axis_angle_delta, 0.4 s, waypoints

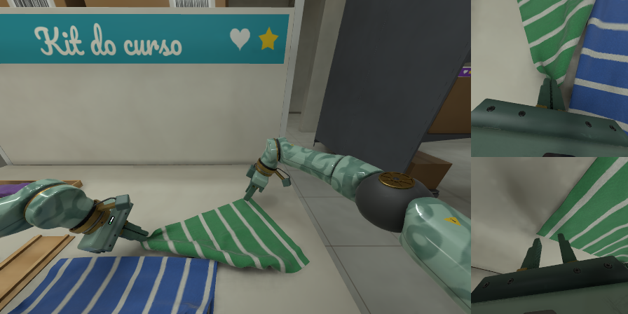R 727 -48 830, 10 40 -91, -97 24 0, 33. L 542 257 836, 32 -42 -85, -94 0 -35, 2. Base. Head 0 26. Camera 245 0 1220, 90 0 -44, 0 -100 0

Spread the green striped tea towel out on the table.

right position: -0.2 0.2 -1.4; rotation: -0.06 0.30 -0.95 1.1; gripper: 3.4
left position: 0.0 0.0 0.0; rotation: 0.14 -0.94 -0.32 0.9; gripper: 0.0
base: 0.0 -0.1 0.0
head: 0.0 0.1
